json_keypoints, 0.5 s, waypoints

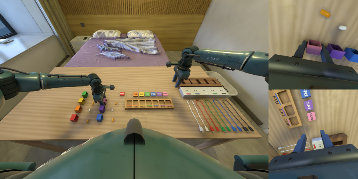R 547 -280 128, 0 1 -100, 100 1 0, 46. L 472 218 12, 0 -1 -100, -100 0 0, 44. Base. Head 0 48. Camera 108 0 551, 67 0 -74, 0 -100 0
{"right": {"points": [547.4, -281.4, 248.3, 514.5, -280.6, 128.3, 580.3, -280.2, 128.3]}, "left": {"points": [471.7, 218.5, 132.1, 439.8, 217.6, 12.0, 504.2, 217.9, 12.2]}, "base": [0.0, 0.0, 0.000], "head": [0.000, 0.838]}

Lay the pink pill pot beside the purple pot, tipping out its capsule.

{"right": {"points": [547.3, -280.9, 248.2, 514.5, -280.2, 128.2, 580.3, -279.9, 128.3]}, "left": {"points": [470.2, 221.7, 179.2, 434.2, 220.7, 59.1, 506.7, 221.0, 59.3]}}
